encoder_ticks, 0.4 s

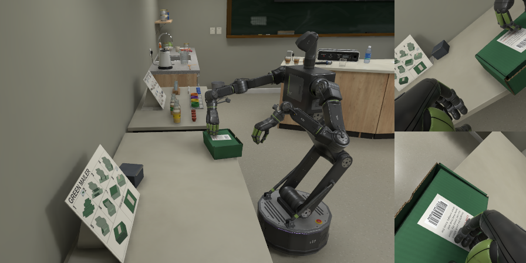R joints 76 12 -73 49 89 -73 -47, 597 -44 898, -4 -19 -98, 18 96 -19, 29, tips 15 24 124, 21 67 125, 4 69 125, -12 70 122, -27 72 110. L joints 19 50 -16 131 38 -83 33, 444 250 944, 12 -1 -99, -98 14 -12, 14, tips 15 -32 124, 21 -62 125, 4 -61 125, -12 -62 122, -28 -64 109. Torso joints 424. Base. Camera 1143 1609 1610, -24 -90 -38, -97 26 -1
2912,2181,1216,2606,3063,1220,1514,29,15,24,124,21,67,125,4,69,125,-12,70,122,-27,72,110,2263,2614,1867,3541,2475,1105,2427,14,15,-32,124,21,-62,125,4,-61,125,-12,-62,122,-28,-64,109,424,0,0,2048

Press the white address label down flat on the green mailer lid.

2903,2176,1216,2593,3059,1226,1504,31,15,24,124,22,70,125,4,69,126,-12,70,122,-27,71,110,2264,2614,1866,3540,2475,1105,2426,14,15,-32,124,21,-62,125,4,-62,126,-12,-62,122,-28,-64,109,424,0,0,2048
